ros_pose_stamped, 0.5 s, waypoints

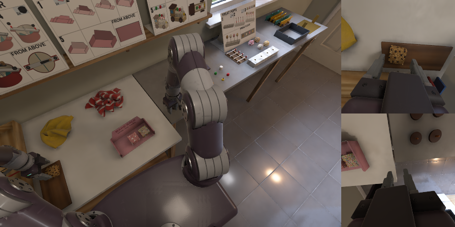R 422 -294 130, 0 0 -100, 15 -99 0, 30. L 459 400 77, 0 -1 -100, -100 5 0, 72. Base. Camera 3 -34 863, 46 -27 -84, -51 -86 0
right_pose: {position: {x: 0.4216, y: -0.2945, z: 0.1295}, orientation: {x: -0.997, y: -0.077, z: 0.001, w: 0.002}}
right_gripper: {position: 0.0304}
left_pose: {position: {x: 0.4595, y: 0.3998, z: 0.0766}, orientation: {x: 0.688, y: -0.726, z: 0.002, w: 0.004}}
left_gripper: {position: 0.0717}
base: {forward: 0.0000, left: 0.0000, turn_left: 0.000}

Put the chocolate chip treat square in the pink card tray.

right_pose: {position: {x: 0.4217, y: -0.2959, z: 0.1290}, orientation: {x: -0.997, y: -0.074, z: 0.000, w: 0.000}}
left_pose: {position: {x: 0.4609, y: 0.4042, z: 0.0766}, orientation: {x: 0.687, y: -0.727, z: 0.000, w: 0.001}}
base: {forward: 0.0000, left: -0.0001, turn_left: 0.000}
